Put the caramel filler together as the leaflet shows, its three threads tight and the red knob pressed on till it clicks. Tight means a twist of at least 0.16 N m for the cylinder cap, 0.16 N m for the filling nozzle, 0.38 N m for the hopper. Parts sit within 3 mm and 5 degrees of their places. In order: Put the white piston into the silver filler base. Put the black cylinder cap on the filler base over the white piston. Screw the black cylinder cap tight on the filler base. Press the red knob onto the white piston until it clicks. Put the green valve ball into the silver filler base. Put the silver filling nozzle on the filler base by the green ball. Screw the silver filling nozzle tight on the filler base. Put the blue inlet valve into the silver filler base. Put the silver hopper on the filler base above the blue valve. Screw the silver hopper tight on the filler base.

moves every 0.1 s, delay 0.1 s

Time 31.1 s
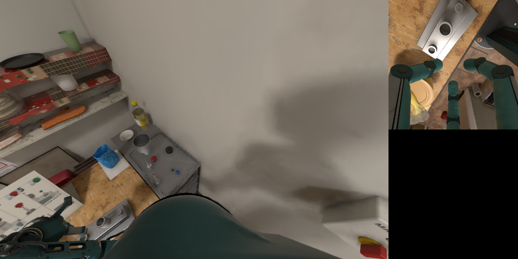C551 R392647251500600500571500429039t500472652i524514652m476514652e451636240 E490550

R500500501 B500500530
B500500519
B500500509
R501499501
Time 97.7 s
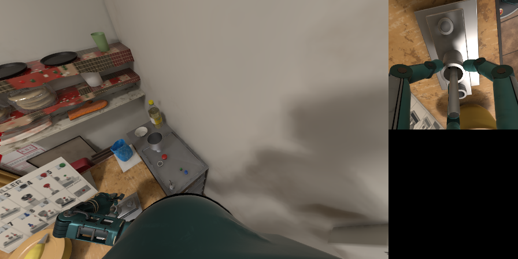C551 R396691277500600500459500409036t500475651i522513651m475514652e455639250 E490550

R500499502501520499500t500512495i483490492m519489491
R500499502500506500500t500509497i486492494m516491493
Rt500505498i488493495m514492494
Rt500503499i490495496m512493496
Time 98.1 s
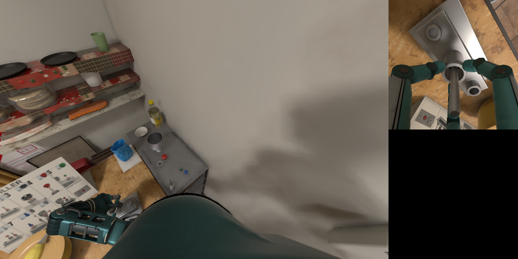C551 R396691277500600501449501414036t500476650i522513651m475515652e452637251 E490550

Rt500502499i495497498m506496498
Rt500501500i499500500m501500500
Rt500499500i501500500m499500500
Rt500498500m499501500
Rt500497500i501500500m499501500
Rt500497500i501501500m498501500
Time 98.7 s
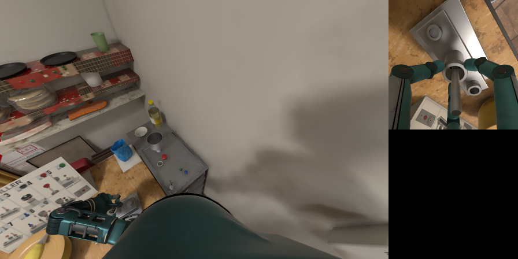C551 R396691278500600500449500414041t500474651i525514652m473516652e452637251 E490550

Rt500490501i508505500m493504500
R500500499t500487501i512507500m492505500
Rt500489501i510506500
Rt500494501i505503500
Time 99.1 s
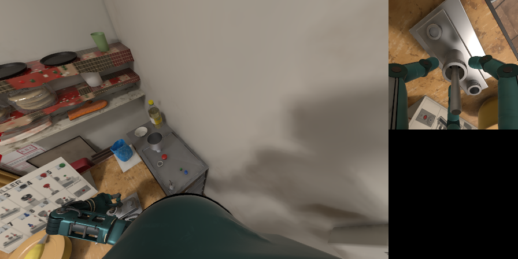C551 R396691277500600500449500414062t500462652i535520652m466520652e452637251 E490550

Rt500497501
hold
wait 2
R500494501
R499482501
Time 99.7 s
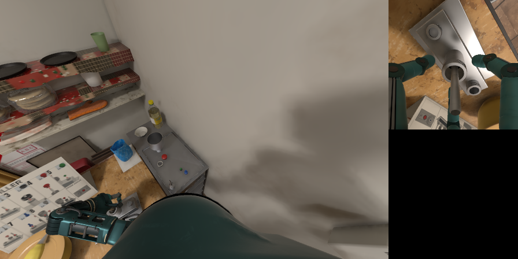C551 R396690277500600500449500414066t500459653i536521652m464521652e452637251 E490550

R498475501500498500500
R499480500500496500500
R500492500
hold
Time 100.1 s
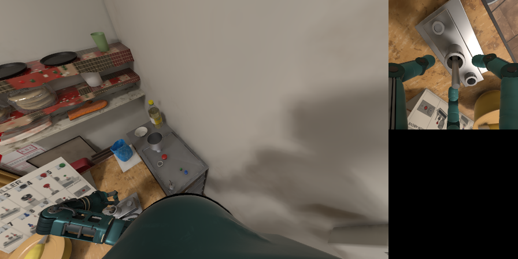C551 R395682278500600500452500412066t500459653i536521652m464521652e451636251 E490550

hold
hold
R500499500500494500500t500499500m499501500
R500499500500487500500
R500499499500485500500
